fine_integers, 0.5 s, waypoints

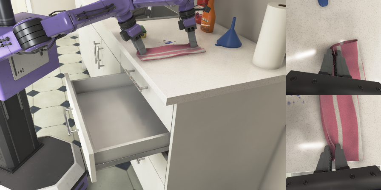R 521 224 928, 34 27 -90, 77 -63 10, 14. L 698 404 927, 32 1 -95, 34 -93 10, 11. Camera 920 -715 1360, -32 78 -54, 92 40 3
52138,22444,92822,-26742,-12973,-6695,1397,69755,40367,92698,30029,5573,4933,1072

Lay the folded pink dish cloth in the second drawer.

52339,22444,92428,-26781,-12974,-6590,315,69987,40424,92304,30072,5558,4919,341
